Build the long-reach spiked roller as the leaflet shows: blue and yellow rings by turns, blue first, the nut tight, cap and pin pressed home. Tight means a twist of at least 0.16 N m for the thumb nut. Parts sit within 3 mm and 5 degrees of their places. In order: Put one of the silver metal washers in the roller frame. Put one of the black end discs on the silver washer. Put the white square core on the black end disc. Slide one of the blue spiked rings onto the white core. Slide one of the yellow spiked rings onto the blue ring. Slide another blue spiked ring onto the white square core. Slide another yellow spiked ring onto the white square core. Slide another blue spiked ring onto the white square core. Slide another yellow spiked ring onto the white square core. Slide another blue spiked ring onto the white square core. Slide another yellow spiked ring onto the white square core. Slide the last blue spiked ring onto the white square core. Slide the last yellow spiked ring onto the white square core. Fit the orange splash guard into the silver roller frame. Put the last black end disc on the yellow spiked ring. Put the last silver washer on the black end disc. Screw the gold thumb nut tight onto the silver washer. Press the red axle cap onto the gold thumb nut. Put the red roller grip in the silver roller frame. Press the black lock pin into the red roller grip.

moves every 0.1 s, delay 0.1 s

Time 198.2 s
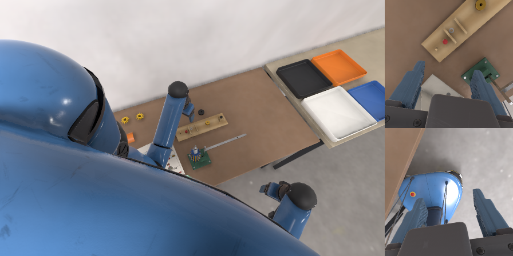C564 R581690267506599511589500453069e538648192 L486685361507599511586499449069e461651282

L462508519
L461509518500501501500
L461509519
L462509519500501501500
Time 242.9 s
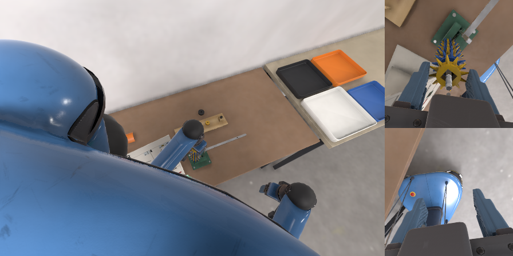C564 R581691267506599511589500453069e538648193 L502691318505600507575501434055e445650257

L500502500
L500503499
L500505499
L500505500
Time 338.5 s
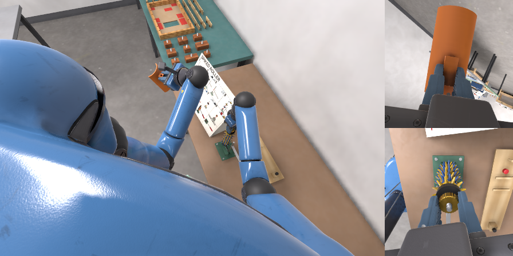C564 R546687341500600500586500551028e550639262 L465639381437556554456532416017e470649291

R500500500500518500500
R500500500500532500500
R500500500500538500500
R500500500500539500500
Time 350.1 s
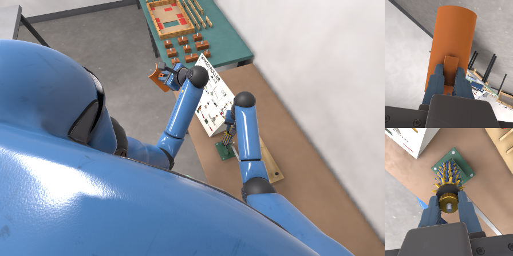C564 R546687341500600500595500468028e549639262 L465639381437556554456532416017e470649291

R500500499500539500500
R500500499500539500500
R500500499500539500500
R500500499500539500500
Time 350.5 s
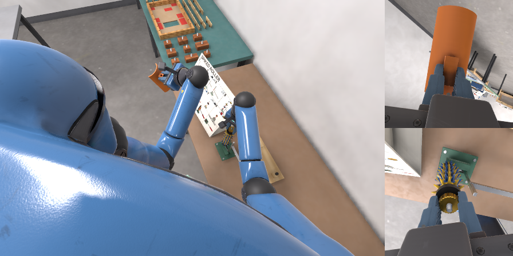C564 R546687341500600500560500420028e549639262 L465639381437556554456532416017e470649290

R500500500500538500500
R500500500500538500500
R500500499500539500500
R500500499500539500500
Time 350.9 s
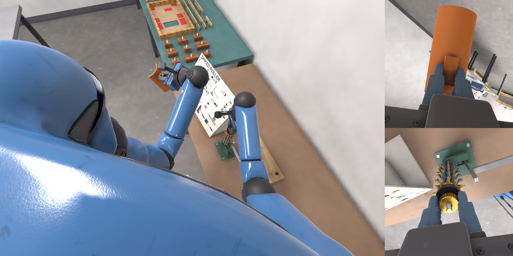C564 R546687341500600500504500400028e550639262 L465639381437556554456532416017e470649291

R500500499500539500500
R500500500500539500500
R500500500500538500500
R500500500500538500500
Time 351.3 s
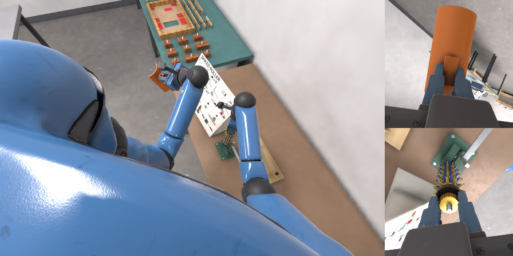C564 R546687341500600500447500415028e550639262 L465639381437556554456532416017e470649291

R500500500500539500500
R500500500500535500500
R500500500500520500500
R500500500500507500500
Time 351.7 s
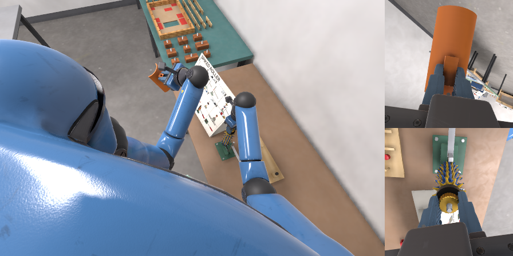C564 R546687341500600500415500448028e550639262 L465639381437556554456532416017e470649291

hold
hold
R500500500500500500516
hold
hold
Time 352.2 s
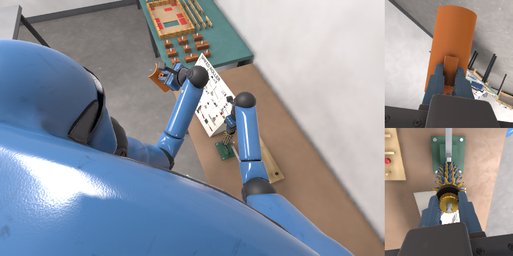C564 R546687341500600500414500450028e550639262 L465639381437556554456532416017e470649291

hold
hold
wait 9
R500499500500497500500
R500499500500486500500
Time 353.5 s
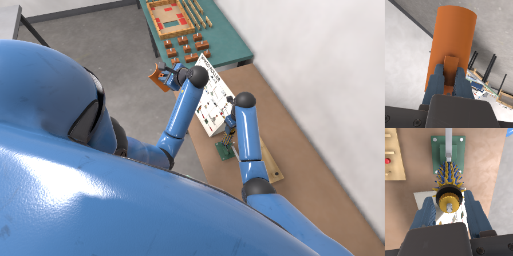C564 R546687341500600500414500449044e550639262 L465639381437556554456532416017e470649291

R500500500500475500500
R500500499500471500500
R500500499500470500500
R500500500500470500500
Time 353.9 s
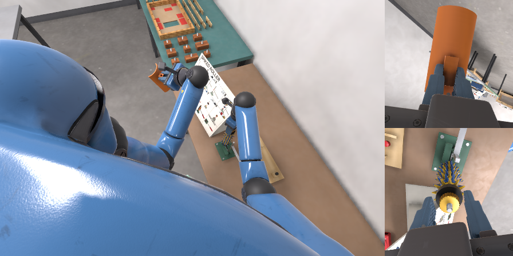C564 R546687341500600500439500421044e550639262 L465639381437556554456532416017e470649290

R500500500500470500500
R500499500500470500500
R500499499500470500500
R499500499500470500500
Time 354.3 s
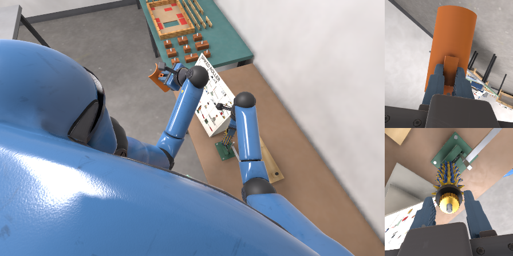C564 R546687341500600500481500402044e550639262 L465639381437556554456532416017e470649291

R499500499500470500500
R500500500500470500500
R500500500500470500500
R500499500500470500500
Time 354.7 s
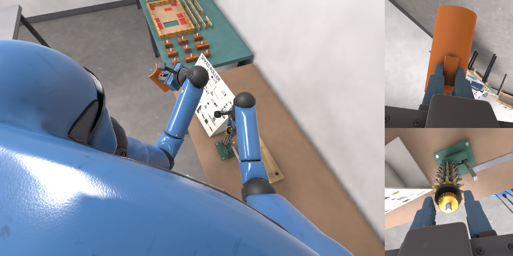C564 R546687341500600500527500404044e549639262 L465639381437556554456532416017e470649291

R500499500500470500500
R500500500500470500500
R500500500500470500500
R500500500500471500500
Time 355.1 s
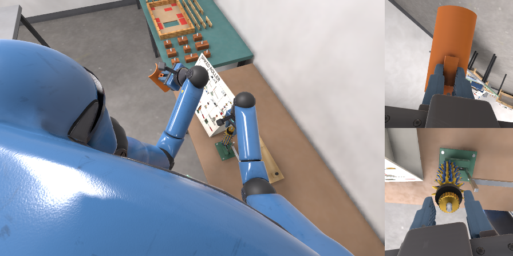C564 R546687341500600500568500426044e549639262 L465639381437556554456532416017e470649291

R500499500500471500500
R500499500500470500500
R500500500500470500500
R500500500500470500500
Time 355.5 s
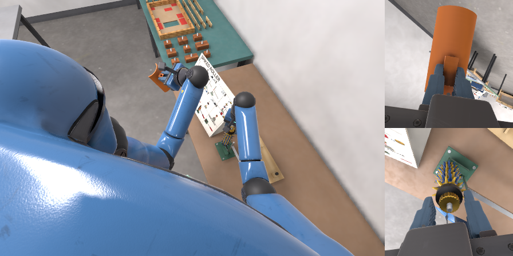C564 R546687341500600500593500464044e549639262 L465639381437556554456532416017e470649291

R501500500500470500500
R501499500500470500500
R500499500500470500500
R500500500500470500500
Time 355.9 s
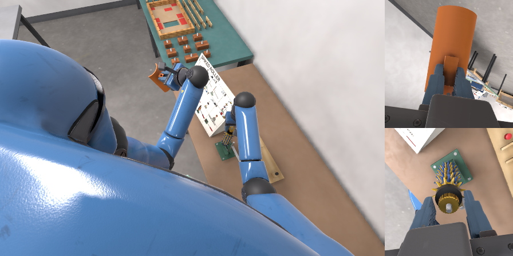C564 R547687341500600500600500510044e549639262 L465639381437556554456532416017e470649291

R500500499500470500500
R500500499500473500500
R499500500500484500500
hold
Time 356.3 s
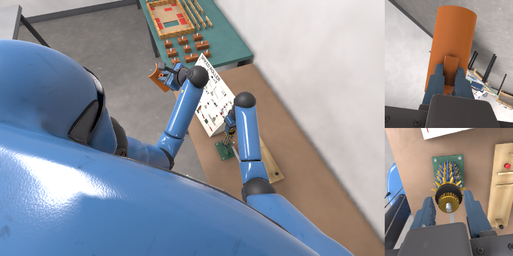C564 R547687341500600500587500549044e550639262 L465639381437556554456532416017e470649291

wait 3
R500499499
hold
hold
R500500500500500500496
hold
hold
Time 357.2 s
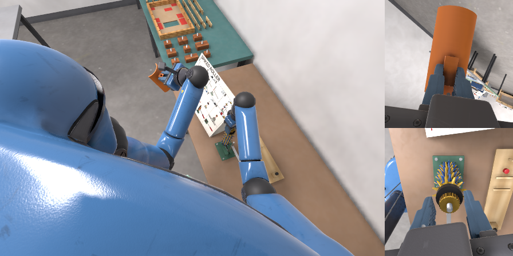C564 R546687341500600500586500551044e549639262 L465639381437556554456532416017e470649291

hold
R500500500500500500496
hold
R500499499500500500496
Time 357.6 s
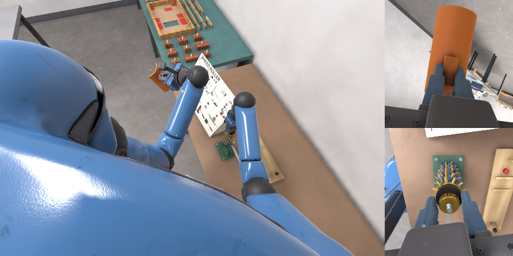C564 R546687341500600500586500551036e549639262 L465639381437556554456532416017e470649291

hold
R500500500500500500496
hold
R500500500500500500496
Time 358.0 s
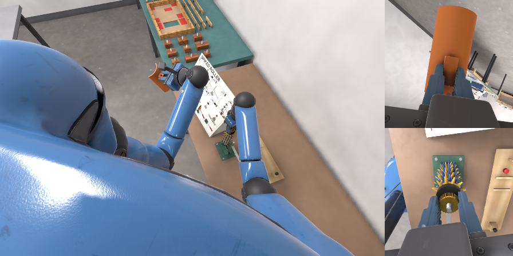C564 R546687341500600500586500551028e549639262 L465639381437556554456532416017e470649291

hold
R500500500500500500496
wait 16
R500500500500504500500
R500500500500518500500
R500500500500532500500
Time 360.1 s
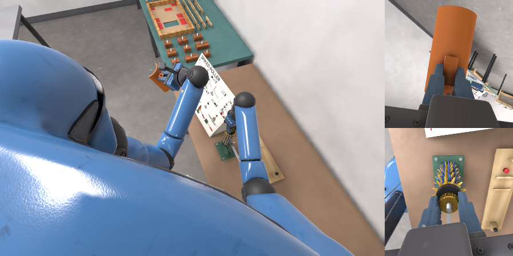C564 R546687341500600500589500545028e549639262 L465639381437556554456532416017e470649291

R500500500500538500500
R500500500500539500500
R500500500500539500500
R500500499500539500500
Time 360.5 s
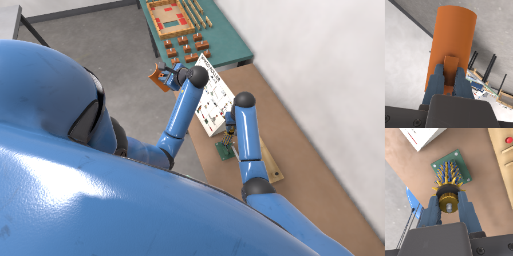C564 R546687341500600500599500489028e549639262 L465639381437556554456532416017e470649291

R500500499500539500500
R500500499500538500500
R500500500500538500500
R500500500500539500500
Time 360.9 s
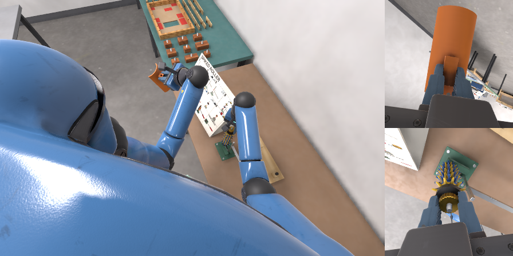C564 R546687341500600500576500435028e549639262 L465639381437556554456532416017e470649290

R500500500500539500500
R500500500500539500500
R500500499500538500500
R500500499500538500500
